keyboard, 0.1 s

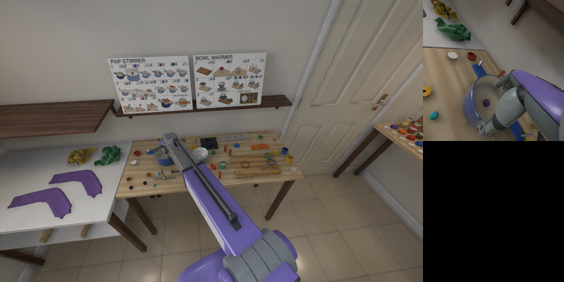R -307 784 717, -5 100 0, -57 -2 82, 50, tips 15 0 122, 16 94 121, 7 37 86, -9 31 79, -18 32 70. Base. Camera 892, 0 69 73, 100 0 0

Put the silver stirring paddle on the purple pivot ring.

> d2 r5 s23 e1 x13 thumb 0 3 0 index 0 -4 0
